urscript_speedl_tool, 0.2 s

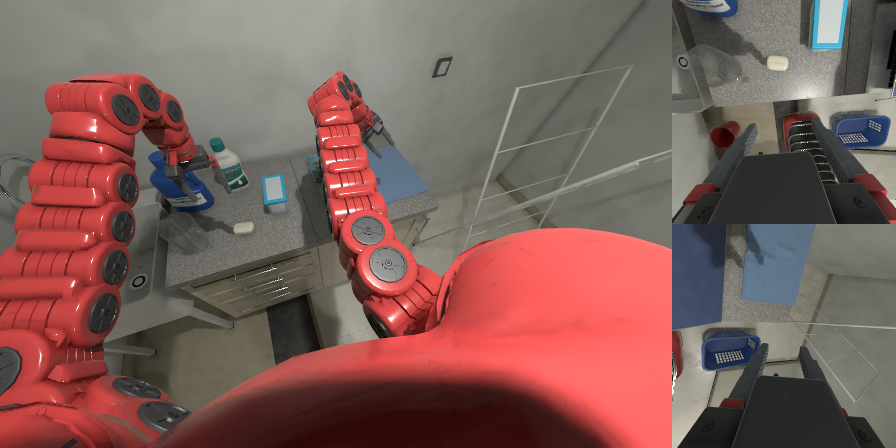R 168 495 631, 61 78 13, 68 -61 42, 45. L -345 471 412, 0 100 0, 95 0 33, 80. Camera 1705, 0 84 55, 100 0 0

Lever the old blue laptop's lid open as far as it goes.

speedl(in_tool([0.148, -0.157, -0.044, -0.51, 0.44, -0.03]), a=5) # right
rq_move(128) # right
speedl(in_tool([0.000, -0.001, 0.000, 0.00, 0.00, 0.00]), a=5) # left
rq_move(0) # left
